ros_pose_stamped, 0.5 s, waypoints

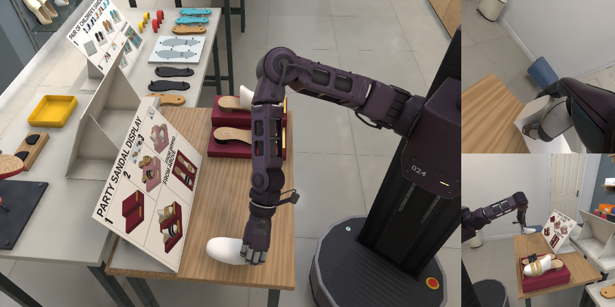R 504 -236 80, 10 -14 -99, 80 60 0, 36, tips 14 14 105, 18 64 105, 3 63 105, -11 63 102, -23 58 92. Base. Camera 835 29 916, -47 -48 -74, -68 73 -5
pose: {position: {x: 0.5045, y: -0.2364, z: 0.0796}, orientation: {x: 0.446, y: 0.891, z: -0.038, w: 0.077}}
gripper: {position: 0.0364}
thumb: {thumb_x: 0.0139, thumb_y: 0.0144, thumb_z: 0.1046}
index: {index_x: 0.0179, index_y: 0.0641, index_z: 0.1054}
middle: {middle_x: 0.0032, middle_y: 0.0627, middle_z: 0.1054}
ring: {ring_x: -0.0108, ring_y: 0.0634, ring_z: 0.1021}
little: {little_x: -0.0234, little_y: 0.0582, little_z: 0.0916}
base: {forward: 0.0000, left: 0.0000, turn_left: 0.000}

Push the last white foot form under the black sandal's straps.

pose: {position: {x: 0.5050, y: -0.2370, z: 0.0950}, orientation: {x: 0.446, y: 0.891, z: -0.039, w: 0.076}}
gripper: {position: 0.0218}
thumb: {thumb_x: 0.0148, thumb_y: 0.0453, thumb_z: 0.0945}
index: {index_x: 0.0166, index_y: 0.0465, index_z: 0.1006}
middle: {middle_x: 0.0041, middle_y: 0.0514, middle_z: 0.1022}
ring: {ring_x: -0.0106, ring_y: 0.0588, ring_z: 0.1012}
little: {little_x: -0.0234, little_y: 0.0580, little_z: 0.0916}
base: {forward: 0.0000, left: 0.0001, turn_left: 0.000}
